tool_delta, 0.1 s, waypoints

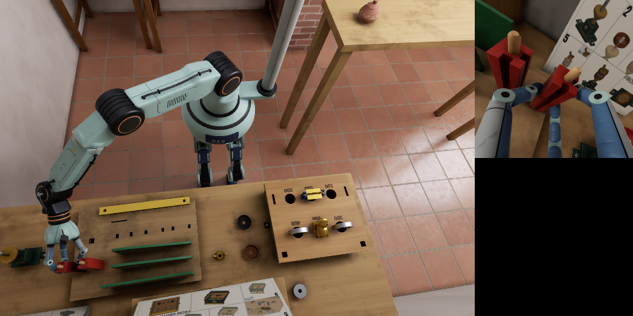R -485 958 52, 13 52 -84, -99 0 -15, 31, tips 0 -28 147, 17 13 144, -17 12 144. Base. Camera 1870, 6 90 43, 100 -7 0

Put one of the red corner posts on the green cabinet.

R500500500500500499485t500515494i498488497m502490497 B500500500
